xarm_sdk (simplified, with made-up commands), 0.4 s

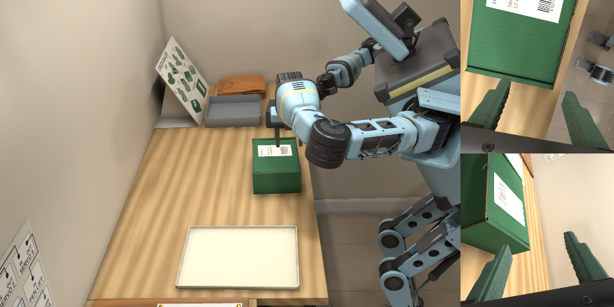R 471 -130 152, 48 87 -14, 20 5 98, 60. L 457 157 180, 3 -14 -99, -98 -19 -1, 60. Base. Camera 266 1580 970, 23 -84 -50, -97 -22 -7
right.set_servo_cartesian([470.9, -130.0, 152.1, 98.1, -8.5, 150.1])
right.set_gripper_position(465)
left.set_servo_cartesian([457.1, 157.5, 179.7, -179.6, -8.1, -78.9])
left.set_gripper_position(460)
base.move(0.0, 0.0, 0.0)

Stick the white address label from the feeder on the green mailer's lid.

right.set_servo_cartesian([471.3, -130.1, 151.7, 98.1, -8.6, 150.1])
left.set_servo_cartesian([454.8, 166.8, 184.3, -179.8, -7.8, -78.9])
